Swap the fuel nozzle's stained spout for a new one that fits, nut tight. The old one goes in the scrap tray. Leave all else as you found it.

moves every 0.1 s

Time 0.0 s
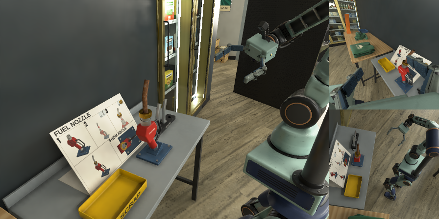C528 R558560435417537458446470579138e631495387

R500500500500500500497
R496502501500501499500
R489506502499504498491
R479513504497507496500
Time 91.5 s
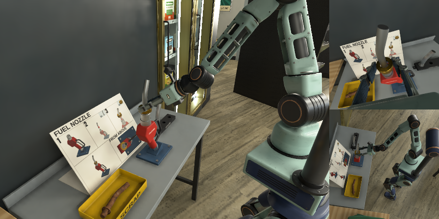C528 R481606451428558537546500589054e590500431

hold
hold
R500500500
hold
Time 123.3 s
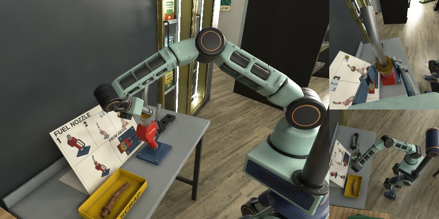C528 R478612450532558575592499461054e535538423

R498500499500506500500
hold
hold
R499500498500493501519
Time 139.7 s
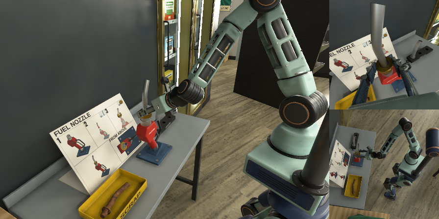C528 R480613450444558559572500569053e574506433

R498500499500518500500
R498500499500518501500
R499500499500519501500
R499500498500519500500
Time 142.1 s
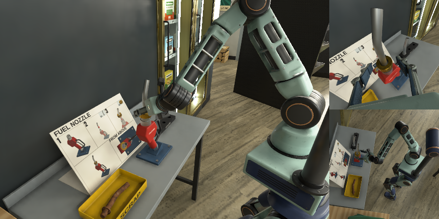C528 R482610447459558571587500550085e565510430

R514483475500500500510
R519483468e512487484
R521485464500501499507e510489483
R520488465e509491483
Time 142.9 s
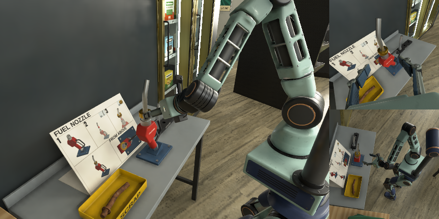C528 R495601424459558571587500550098e573501417

R501500498500501499505
hold
R500500500500500500500
R500500500500500500497
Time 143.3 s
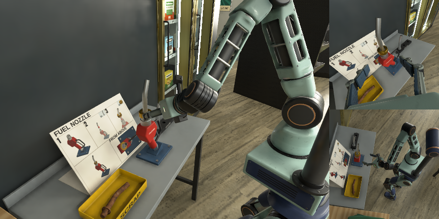C528 R495601424460558571587500549103e573501417

hold
hold
hold
hold
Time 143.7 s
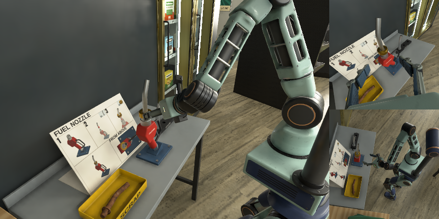C528 R495601424460558571587500549100e573501417

hold
hold
hold
hold
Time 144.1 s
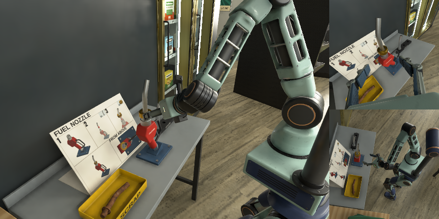C528 R495601424460558571587500549100e573501417

done
